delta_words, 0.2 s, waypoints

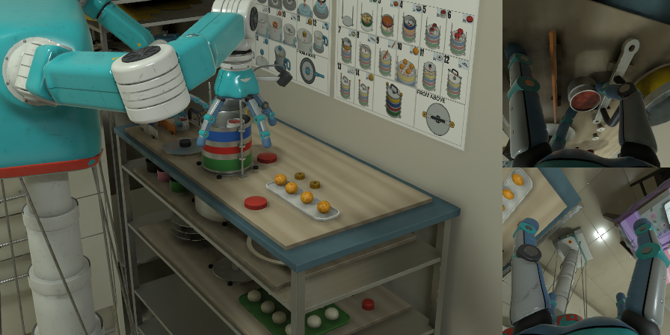R -34 461 1247, 0 100 0, -78 0 -63, 126, tips 0 -83 117, 83 0 117, 0 83 117, -83 0 117. L -226 710 2045, 27 96 -1, 6 -1 100, 42, tips 0 28 123, 94 0 110, 0 -28 123, -95 0 109. Base. Camera 750, -1 39 92, 100 2 0

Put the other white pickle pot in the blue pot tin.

R right 0i500500500m500500500r500500500 L right 0 close 15t500497498i501500499m500507497r500500501
